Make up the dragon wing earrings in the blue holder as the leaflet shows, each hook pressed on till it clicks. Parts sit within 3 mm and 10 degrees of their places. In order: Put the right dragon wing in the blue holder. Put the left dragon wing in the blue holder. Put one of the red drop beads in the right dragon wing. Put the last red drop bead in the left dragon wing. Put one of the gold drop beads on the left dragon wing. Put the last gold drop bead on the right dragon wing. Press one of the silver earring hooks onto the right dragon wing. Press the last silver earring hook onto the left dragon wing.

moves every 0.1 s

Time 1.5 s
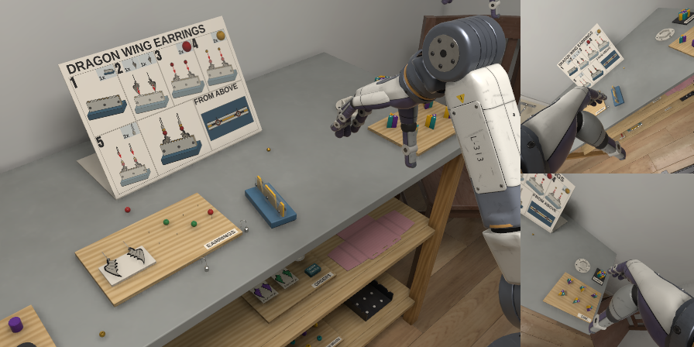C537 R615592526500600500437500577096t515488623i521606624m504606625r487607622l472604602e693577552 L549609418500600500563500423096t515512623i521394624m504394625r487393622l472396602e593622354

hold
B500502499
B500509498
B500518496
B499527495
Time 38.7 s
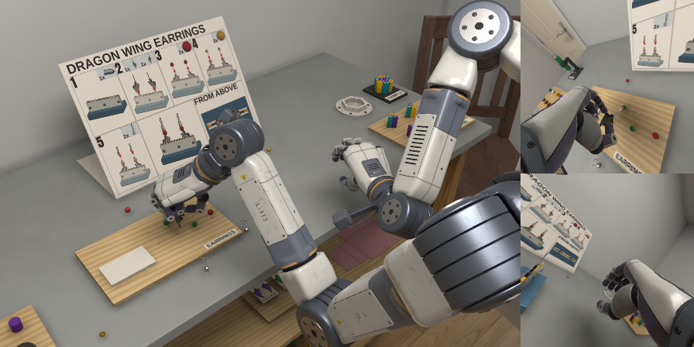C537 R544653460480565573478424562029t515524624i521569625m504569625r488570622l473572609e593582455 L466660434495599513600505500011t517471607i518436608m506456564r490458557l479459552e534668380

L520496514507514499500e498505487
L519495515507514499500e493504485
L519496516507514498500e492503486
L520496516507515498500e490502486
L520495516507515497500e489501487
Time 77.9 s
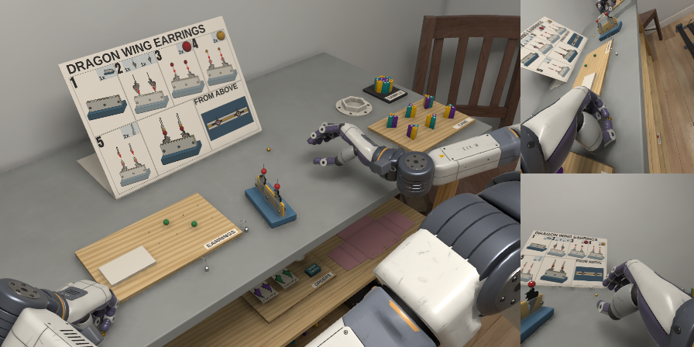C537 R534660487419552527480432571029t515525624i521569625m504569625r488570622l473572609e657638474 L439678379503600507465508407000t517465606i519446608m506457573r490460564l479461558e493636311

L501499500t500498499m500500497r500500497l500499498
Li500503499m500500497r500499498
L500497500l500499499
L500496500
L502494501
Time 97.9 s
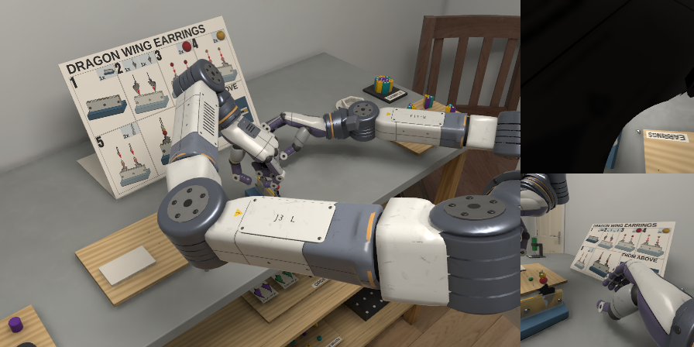C537 R508664492431564468429444543029t515525624i521569625m504569625r488570622l473572609e633639469 L502652444508600497407508536012t517472606i517434608m507457574r490460566l478461559e484616379

L495524497500528500500e505487517
L494525496500528501500e504484515
R500500500 L494524495500528501500e504484514
L494524494500527500500e505488513
L496523495500525500500e505491512
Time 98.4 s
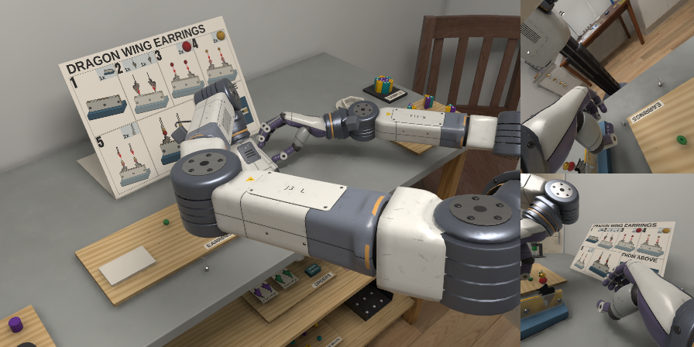C537 R508664492431564468429444543029t515525624i521569625m504569625r488570622l473572609e633639469 L498666441505600493440508579012t517472606i517434608m507457574r490460566l478461559e486609387

L497519497500518500500e504495509
L499513499500511500500e503498506
L499506500e502498503
hold
hold
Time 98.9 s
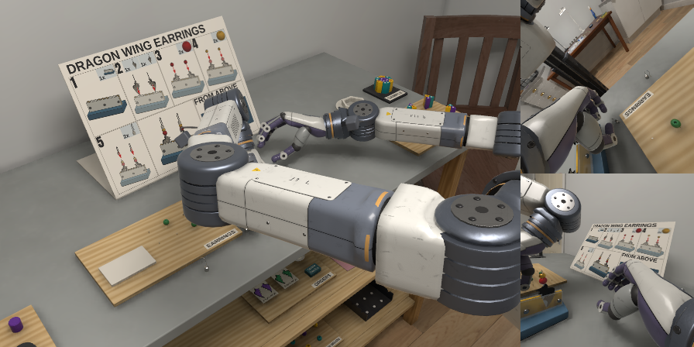C537 R508664492431564468429444543029t515525624i521569625m504569625r488570622l473572609e633639469 L498671440504600493451508587012t517472606i517434608m507457574r490460566l478461559e488608390

hold
L500502500500501500500t500495500i501505500
L500504500e501498501
L500509499i500505500e501498502
L499512499i500505500e501499501
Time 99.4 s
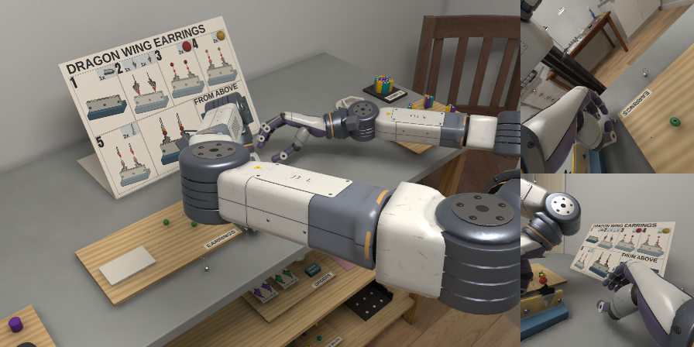C537 R508664492431564468429444543029t515525624i521569625m504569625r488570622l473572609e633639469 L498673440504600493452508587004t517467607i518439608m507457574r490460566l478461559e488607390

L499514498t500499500i500505500e501503501
L499513499501501500500t500498500i501506500
L500511499t500497500i501506500
L500507500t500497500i501506500
Lt500501499i500501499
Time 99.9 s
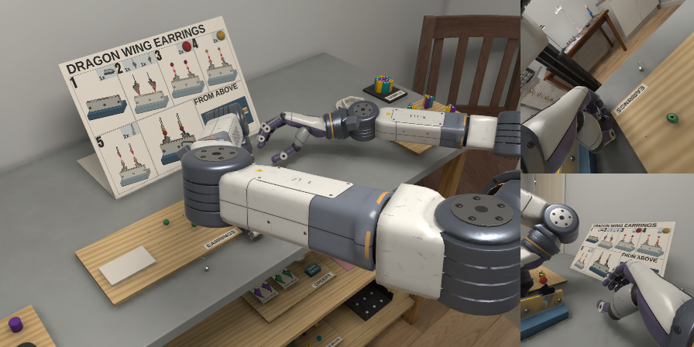C537 R508664492431564468429444543029t515525624i521569625m504569625r488570622l473572609e633639469 L497678439504600493453507588000t517465607i519446609m507457574r490460566l478461559e488609391

L500502500t500499499i500502498m500500499r500500499
Lt501497498i501504497m500500497r500500497l501500497
Lt501496498
Lt501496498i501504498m500500497r500500497
Lt501496499m500500497r500500497l501499497
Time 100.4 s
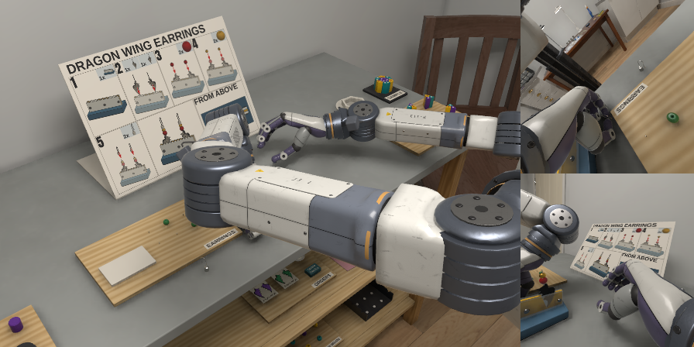C537 R508664492431564468429444543029t515525624i521569625m504569625r488570622l473572609e633639469 L497679440504600494453507588000t517465605i519446607m507457571r490460563l479461557e488609391

Lm500500497
L499500501m500500497r500500497
L499498501500499500500m500500497r500499497l500500498
L499496501
L500494501500497500500m500500497r500499497l500500498
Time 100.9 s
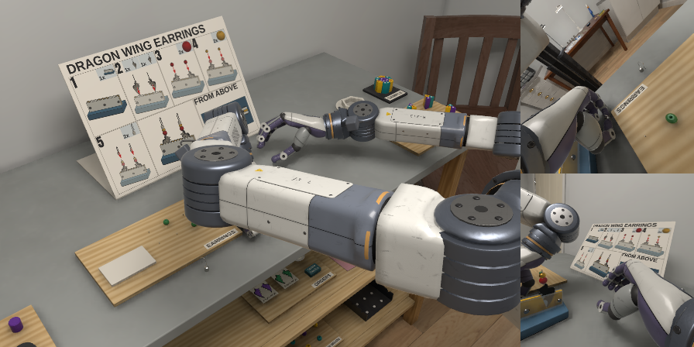C537 R508664492431564468429444543029t515525624i521569625m504569625r488570622l473572609e633639469 L497678440504600494452507587000t518465606i519446608m507457566r490459558l479460553e488609391

L500492501500491500500
L500491500500484500500
L500491499500479500500m500499499r499499499l500499499
L500492499500476499500
L500493500500476499500e491497484
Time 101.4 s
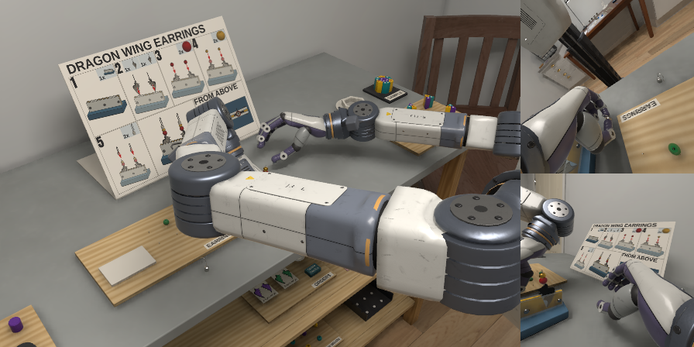C537 R508664492431564468429444543029t515525624i521569625m504569625r488570622l473572609e633639469 L497673440506600495425508566000t518465606i519446608m507456563r490458556l478459551e485609386

L500493500500476500500
L500492500500476500500
L501493499500476499500
L501493500500476499500
L502493501500476500500
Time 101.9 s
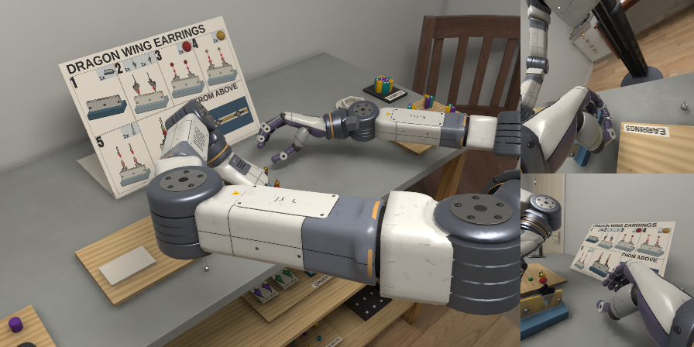C537 R508664492431564468429444543029t515525624i521569625m504569625r488570622l473572609e633639469 L498669440508600497404508528000t518465606i519446608m507456563r490458556l478459551e480608375

L502493502500476500500e491495477
L502493502500476500500e492494477
L502493502501476500500e492495475
L503493502501476500500e493496475
L502494501500476500500e494497475
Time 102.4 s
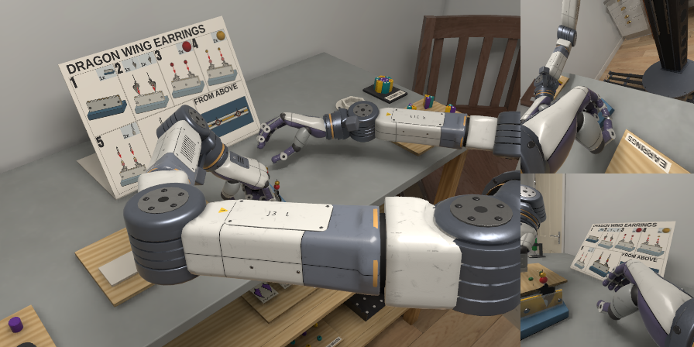C537 R508664492431564468429444543029t515525624i521569625m504569625r488570622l473572609e633639469 L499666442507600501401507484000t518465606i519446608m507456563r490458556l478459551e476606363

L502493502500476499500e495495476
L502494502501476499500
L502493502501476500500
L503494502500476500500
L503494502500476500500
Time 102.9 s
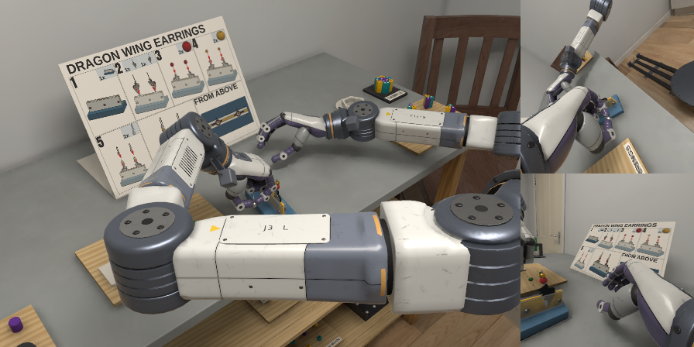C537 R508664492431564468429444543029t515525624i521569625m504569625r488570622l473572609e633639469 L500662443507600504418508444000t518465606i519446608m507456563r490458556l478459551e474603351

L503495502500477500500
L504495502501476500500
L505495503501476500500
L504495503500476500500e499489489
L504495503500476500500
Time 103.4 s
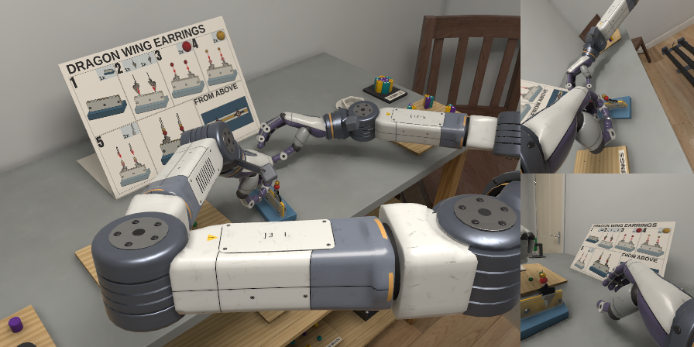C537 R508664492431564468429444543029t515525624i521569625m504569625r488570622l473572609e633639469 L502660444504600506445508417000t518465606i519447608m507456563r490458556l478459551e474599343

L504495504500476500500
L504494504500476500500
L504494504500476500500
L504494504500476500500
L505495504500475500500
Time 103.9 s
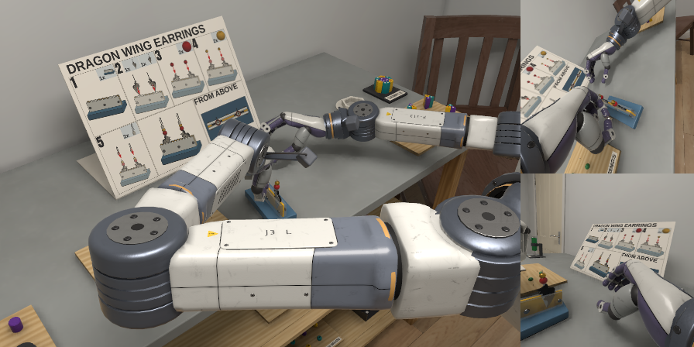C537 R508664492431564468429444543029t515525624i521569625m504569625r488570622l473572609e634639469 L504657446501600508490508401000t518465606i519447608m507456563r490458556l478459551e474596341

L505495504500475500500
L505495504500475500500
L504495504500476500500
L504495504500476500500
L505494504500475500500e501499523
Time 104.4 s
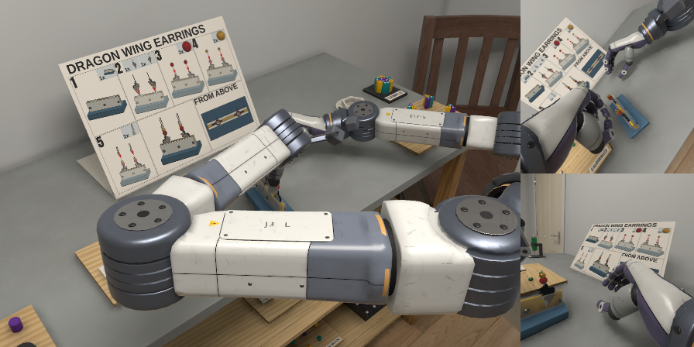C537 R508664492431564468429444543029t515525624i521569625m504569625r488570622l473572609e634639469 L506654448497600507533508406000t518465606i519447607m507456563r490458556l478459551e474598348

L505495505500475500500e502498527
L505495505500476500500e503498529
L504497504500476500500
L504496504500476500500
L504495505500476500500
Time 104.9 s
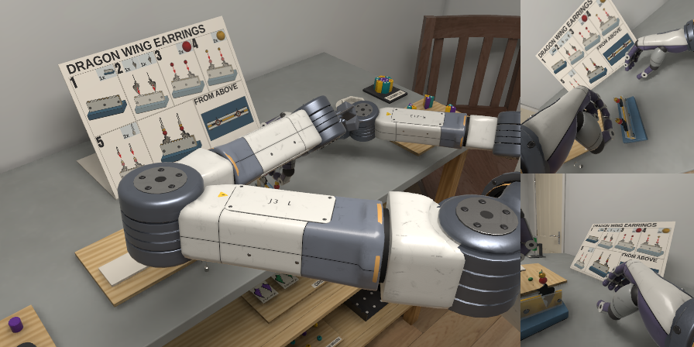C537 R508664492431564468429444543029t515525624i521569625m504569625r488570622l473572609e634639469 L508652450495600506571508430000t518465606i519447607m507456563r490458556l478459551e476598363

L505496505499478500500
L506498504499481500500
L504502503499486501500t500495498i500504499m500499499r500499500l500499500
L501505502499491501500
hold
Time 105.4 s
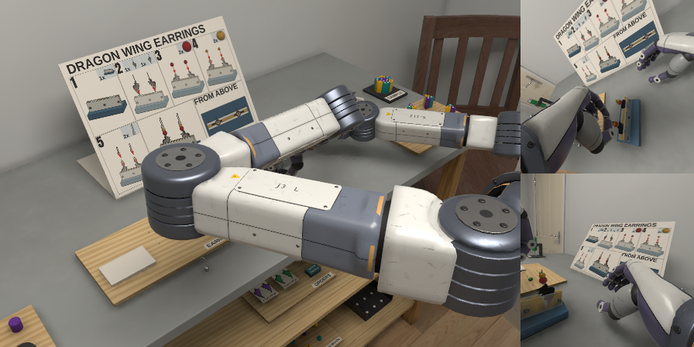C537 R508664492431564468429444543029t515525624i521569625m504569625r488570622l473572609e633639469 L510652452493600504587508451000t517464606i519447608m507455562r490457556l478458551e479599375

L500502500500499500500
hold
hold
hold
L499500499498502498500
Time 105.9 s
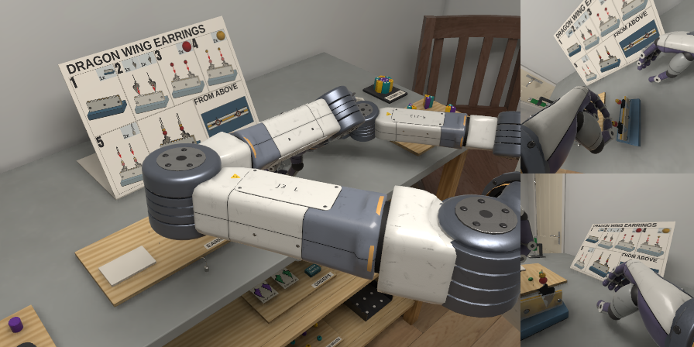C537 R508664492431564468429444543029t515525624i521569625m504569625r488570622l473572609e633639469 L510652452493600504587508451000t517464606i519447609m507455562r490457556l478458551e480600376

L499501499495504495500t501496498i501505497
L498501498494506494500
L499501498495506494500e498495494
L500502499
L500503499499501499500
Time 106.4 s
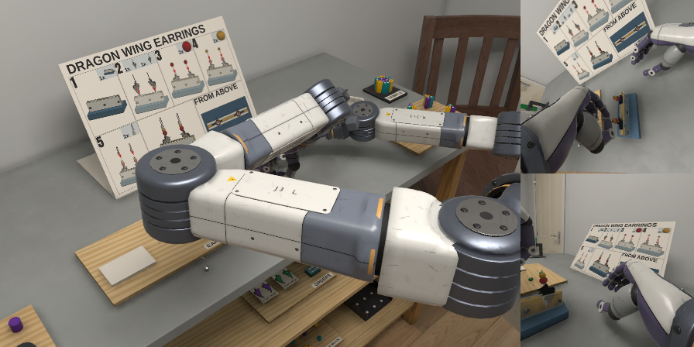C537 R508664492431564468429444543029t515525624i521569625m504569625r488570622l473572609e634639469 L510653451501600496583497444000t518464606i519447609m507455562r490457556l478458551e478598373

L500503499
L500503500
hold
hold
hold
L500500500498500498500
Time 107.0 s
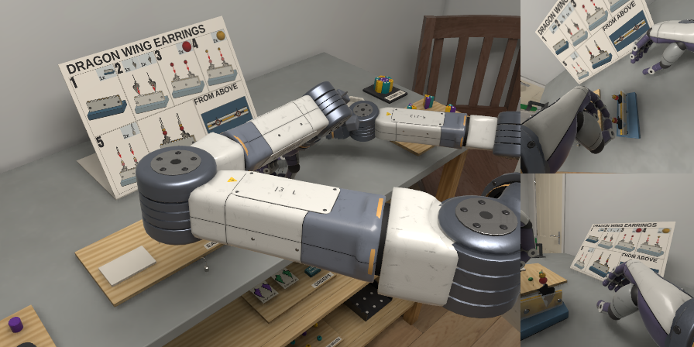C537 R508664492431564468429444543029t515525624i521569625m504569625r488570622l473572609e634639469 L510654451501600496583497444000t518464606i519447609m507455562r490457556l478458551e478599373

L500500500496500496500
L500501500496500496500
hold
L500502500499500499500
L500502500
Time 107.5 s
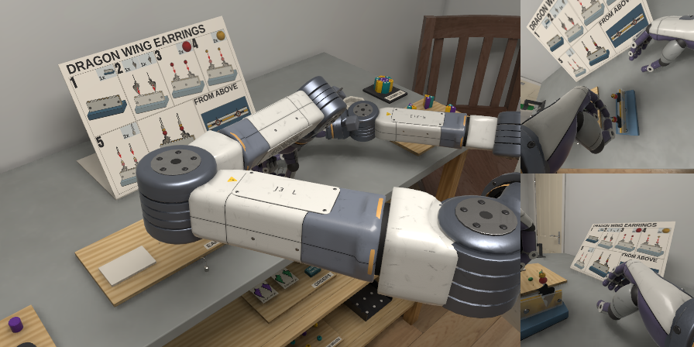C537 R508664492431564468429444543029t515525624i521569625m504569625r488570622l473572609e634639469 L510654451506599492583490444000t518464606i519447609m507455562r490457556l478458551e478599373

L500503500
L500504500
hold
L500500500
hold
hold
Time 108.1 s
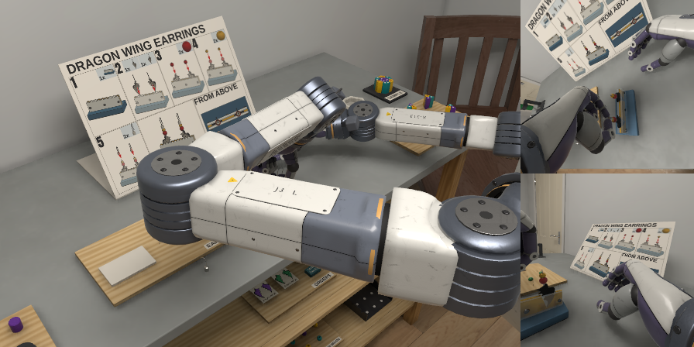C537 R508664492431564468429444543029t515525624i521569625m504569625r488570622l473572609e634639469 L510655451506599491583490445000t518464606i519447608m507455562r490457556l478458551e479599373

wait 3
Lt500497499i501504498
Lt500499499i500501499
Lt500501500i500499500
Lt500503500i499497500
Lt500506500i499495500
Lt500510502i499487500m500501505r500501502l501502502
Lt500505501i499490500m500502507r500502506l500501503
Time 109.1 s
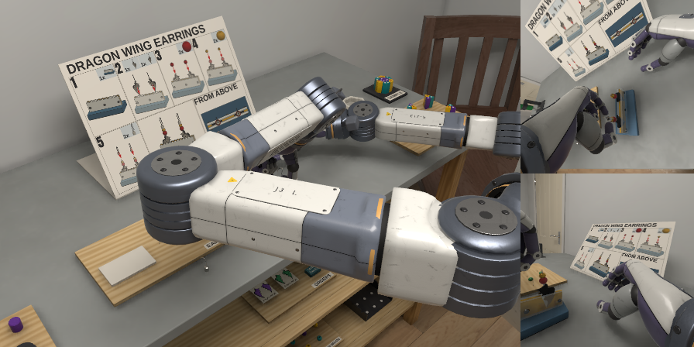C537 R508664492431564468429444543029t515525624i521569625m504569625r488570622l473572609e634639469 L510655451506599491583490445011t518472607i518437608m507456565r490458557l478459552e479599373

Li499494499m500501508r500501504l500501504
L500499500m499500506l500501503
L500495499m499500505r500500502l501502504
L499490498500499500500m500500503
L498485497501497500500r500500502l501501503
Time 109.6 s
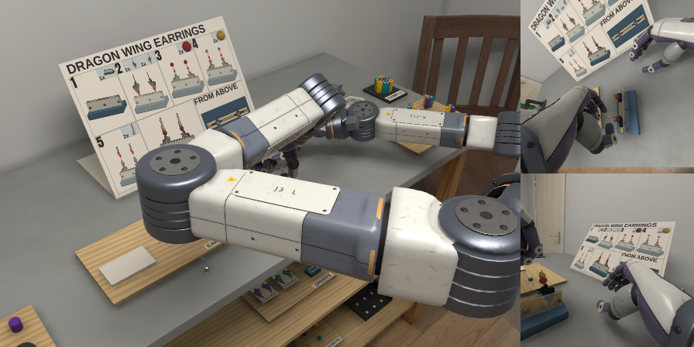C537 R508664492431564468429444543029t515525624i521569625m504569625r488570622l473572609e634639469 L510652450506599491583490445012t518472607i517434608m506457574r490459563l479461558e478598373

L496483495501494501500r500500502
L493488491501491501500r500500502
L489496487501488501500r500500502l500499501
L486505482501485502500
L484509479501483502500r500501501
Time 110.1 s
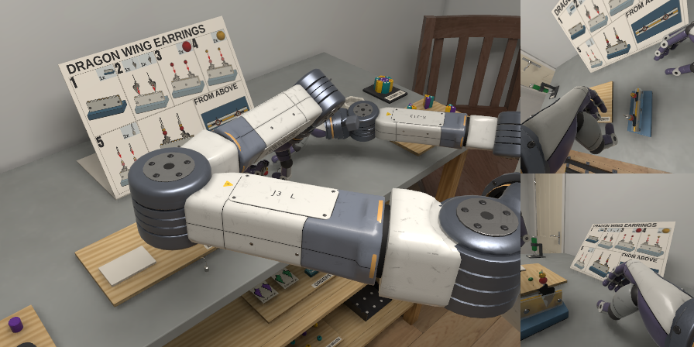C537 R508664492431564468429444543029t515525624i521569625m504569625r488570622l473572609e634639469 L505649445506600495592493461012t518472607i517434608m506456574r490459565l479461560e477597369

L484510479501483502500
L483511479501482503500
L483512480501482503500e498502491
L483513481500482503500
L484512481500482503500
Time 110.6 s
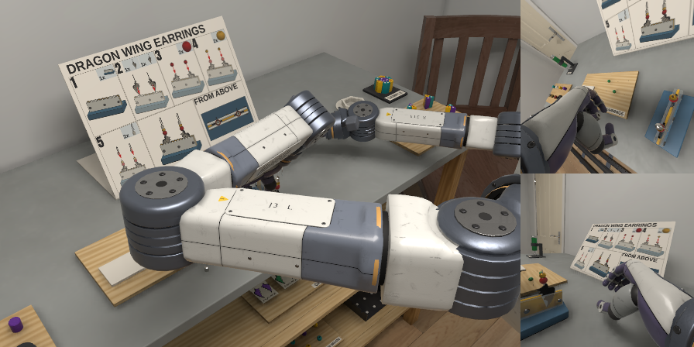C537 R508664492431564468429444543029t515525624i521569625m504569625r488570622l473572609e634639470 L496656433502600498600498495012t518472607i517434608m506456574r490460566l479461560e476600364

L484512481500483502500e498501491
L484511480500483503500e498495492
L484511480500482503500e498493493
L484511481500482503500e499494495
L483511481500482503500e498498492
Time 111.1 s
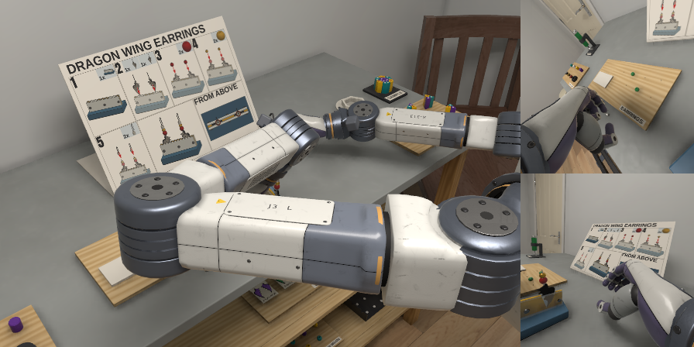C537 R508664492431564468429444543029t515525624i521569625m504569625r488570622l473572609e634639469 L487662423497600499596503527012t518472607i517434608m506456574r490460566l479461560e475598359

L484511479499483503500
L485512478499483502500
L485512480499483502500
L485514483499485502500
L490513490499490502500
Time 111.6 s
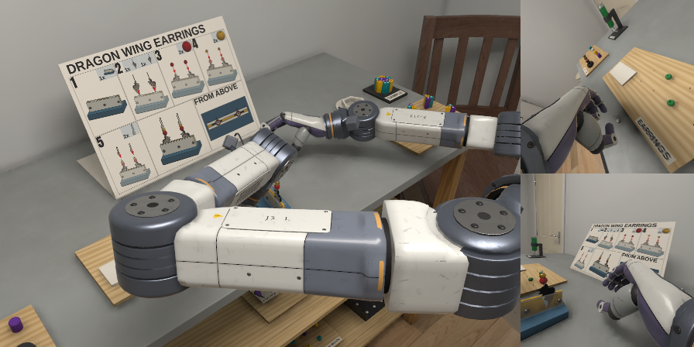C537 R508664492431564468429444543029t515525624i521569625m504569625r488570622l473572609e634639470 L480667413494600496585507552012t518472607i517434608m506456574r490460566l479461560e474601355

L495511495500495501500
L499506499
hold
hold
hold
L500503500t500495500i501505500
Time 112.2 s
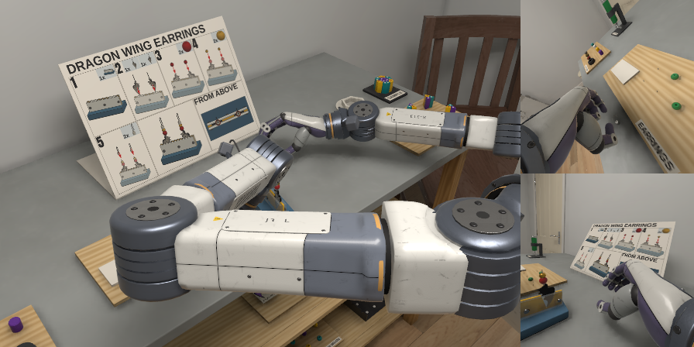C537 R508664492431564468429444543029t515525624i521569625m504569625r488570622l473572609e634639470 L478670412494600496583508556012t518472607i517434608m506456574r490460566l479461560e474603354

L500506501
L499509501i501505500
L499512501t500498500i500505500
L499514501500499500500i500505500
L500514501t500498499i500505500
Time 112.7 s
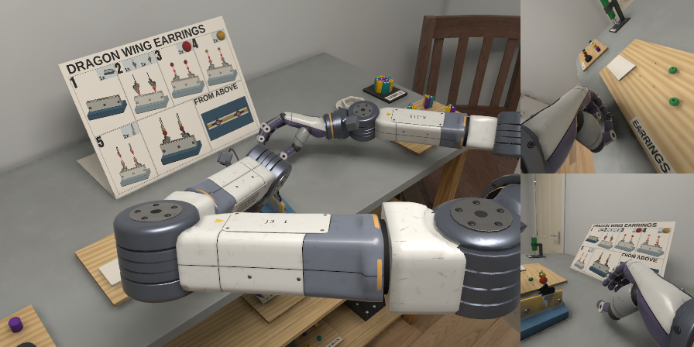C537 R508664492431564468429444543029t515525624i521569625m504569625r488570622l473572609e634639470 L478676412494600496582508556003t518467607i518442608m507456574r490460566l479461560e475605356

L501510500t500497500i501505500e501501504
L501506500t500497500i501505500
L500503500t500499500i500502500
Lt500500499i500502499l500500499
Lt500497498i500504497m500500497r500500497l500500497
Ll501500497
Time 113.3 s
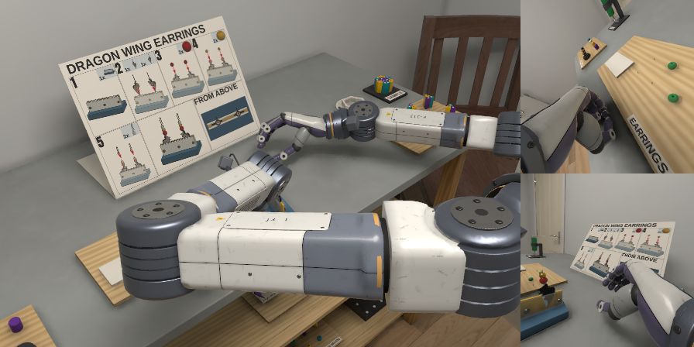C537 R508664492431564468429444543029t515525624i521569625m504569625r488570622l473572609e634639469 L478679412494600496582508557000t517465606i519446608m507456574r490460566l478461559e475605357

Lt501495498i501504498m500500497r500500497
Lm500500497r500500497l501499498
Lm500500497l501500498
L500500500m500500497r500500497l500500498
L500498500500501500500m500500497r500499497l500500498
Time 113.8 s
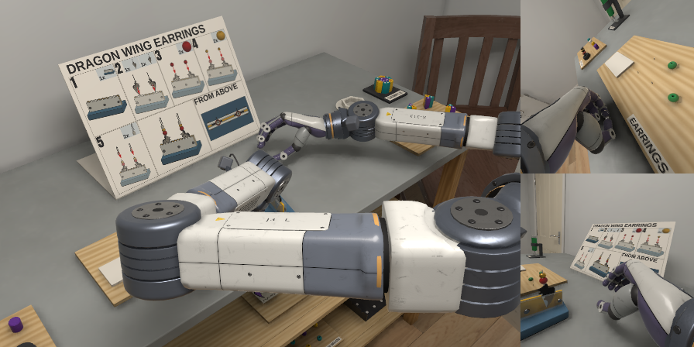C537 R508664492431564468429444543029t515525624i521569625m504569625r488570622l473572609e634639469 L478679412494600496582508556000t518464606i519446607m507456568r490460560l479460555e475605357

L500497500
L500495501500502500500m500500497r500499497l500499498
L501493503500504500500
L502492504500506500500
L503491506500508500500m500499498r500499499l500499499
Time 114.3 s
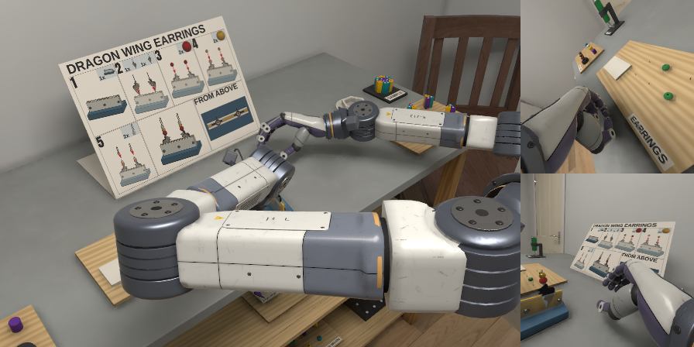C537 R508664492431564468429444543029t515525624i521569625m504569625r488570622l473572609e634639469 L479676413494600496585507552000t518464606i519446607m507456564r490459557l479459552e475604356

L504490507500510500500
L505489511500515500500
L507489515500519500500r500499499
L509489517500521500500
L510490518500521500500e500491503
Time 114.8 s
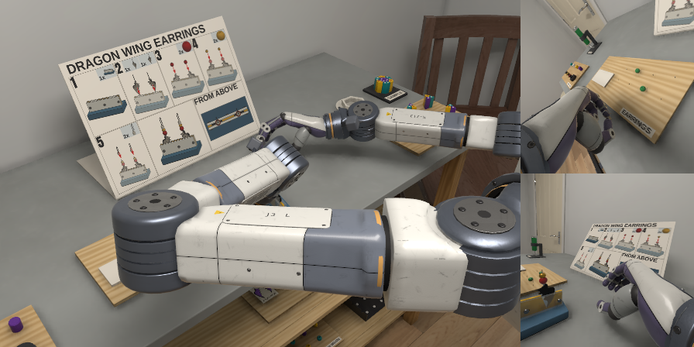C537 R508664492431564468429444543029t515525624i521569625m504569625r488570622l473572609e634639469 L482670420493600498596507525000t518464606i519446607m507455563r490457556l478458551e475601356

L510490519500521500500
L510490520500521500500
L509491519500521500500
L508491518501521500500
L508492517501521500500
